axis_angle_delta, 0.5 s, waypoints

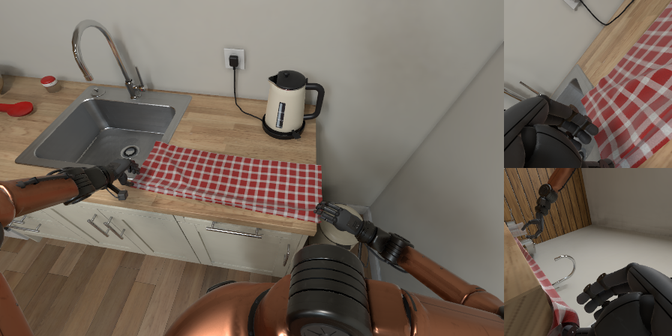R 191 -412 23, 85 15 -50, 41 41 82, 26, tips 12 20 105, 17 58 106, 3 58 105, -11 59 102. L 625 4 65, 15 -15 -98, -69 69 -21, 28, tips 12 -19 104, 17 -60 105, 3 -60 105, -11 -60 102. Head -36 52. Camera 41 -44 687, 50 -36 -79, -59 -81 0

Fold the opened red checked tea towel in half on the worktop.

right position: 0.0 0.0 0.0; gripper: 2.5; thumb: 0.0 0.0 0.0; index: 0.0 0.0 0.0; middle: 0.0 0.0 0.0; ring: 0.0 0.0 0.0
left position: 0.7 -0.8 -4.6; rotation: 0.70 0.72 -0.01 5.8; gripper: 2.9; thumb: 0.0 0.0 0.0; index: 0.1 0.0 -0.1; middle: 0.0 0.0 -0.1
